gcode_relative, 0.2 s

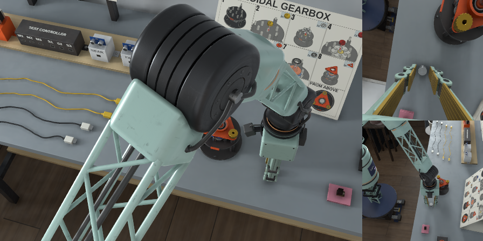R 733 -344 33, 0 0 -100, 100 9 0, 40. Camera 158 -328 1204, 48 19 -86, 29 -96 -6

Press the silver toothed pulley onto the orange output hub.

G91 G1 X0.1 Y-0.2 Z-1.6
